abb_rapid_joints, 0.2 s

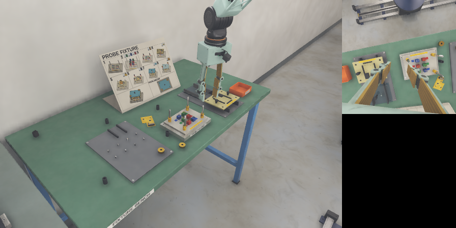R joints 22 43 92 0 45 -3, 813 -308 140, 1 0 -100, 32 95 0, 64. Torso joints 155. Base. Camera 277 534 710, 55 -60 -57, -73 -68 1
MoveAbsJ [21.5,42.8,92.2,0.2,44.6,-2.9], vmax, fine, tool0;
g_MoveTo 63.7;
Set_torso [155.0];
Set_base [0.0,0.0,0.0];

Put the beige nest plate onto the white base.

MoveAbsJ [23.5,44.5,89.8,0.1,45.2,10.6], vmax, fine, tool0;
g_MoveTo 101.5;
